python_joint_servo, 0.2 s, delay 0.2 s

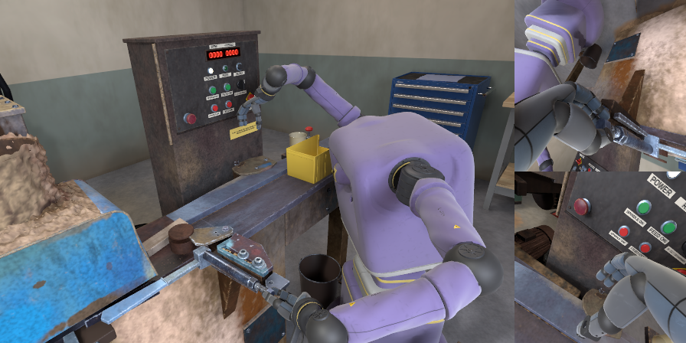R joints 146 22 -101 91 -87 102 -72, 551 -134 1157, 9 10 -99, 71 -70 0, 66, tips 17 -1 106, 26 81 107, 7 81 107. L joints 106 86 -108 79 -18 74 -43, 515 463 925, 74 -67 0, 51 56 66, 13, tips 19 -25 105, 26 -54 107, 7 -54 107. Torso joints 228. Camera 529 1010 1496, 1 -91 -42, -100 2 -5
right.servo_j([2.542, 0.392, -1.767, 1.586, -1.522, 1.778, -1.263])
right.gripper.move(0.066)
right.move_thumb(0.017, -0.001, 0.106)
right.move_index(0.026, 0.081, 0.107)
right.move_middle(0.007, 0.081, 0.107)
left.servo_j([1.852, 1.497, -1.893, 1.385, -0.316, 1.295, -0.758])
left.gripper.move(0.013)
left.move_thumb(0.019, -0.025, 0.105)
left.move_index(0.026, -0.054, 0.107)
left.move_middle(0.007, -0.054, 0.107)
torso.move(0.228)

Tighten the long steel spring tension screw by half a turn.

right.servo_j([2.541, 0.392, -1.768, 1.585, -1.523, 1.778, -1.264])
left.servo_j([1.852, 1.501, -1.892, 1.388, -0.311, 1.292, -0.753])
left.gripper.move(0.029)
left.move_thumb(0.018, -0.018, 0.105)
left.move_index(0.026, -0.063, 0.106)
left.move_middle(0.007, -0.063, 0.106)
